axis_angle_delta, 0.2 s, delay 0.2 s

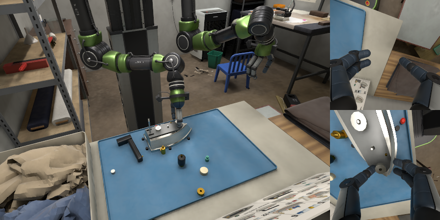R 369 45 880, 1 0 -100, -97 24 -1, 36, tips 0 -28 145, 12 26 146, -12 26 146. L 380 422 1018, 0 0 -100, -20 98 0, 60, tips 0 39 137, 12 -38 138, -12 -38 138. Base. Camera 975 -220 1419, -76 27 -59, 36 93 -4

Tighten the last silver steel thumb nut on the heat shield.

right position: -0.2 -0.4 0.0; rotation: -0.06 0.13 -0.99 0.5; gripper: 3.6; thumb: 0.0 0.1 0.0; index: 0.0 0.0 0.0; middle: 0.0 0.0 0.0
left position: 0.0 0.0 0.0; gripper: 6.0; thumb: 0.0 0.0 0.0; index: 0.0 0.1 0.0; middle: 0.0 0.1 0.0
base: 0.0 0.0 0.0
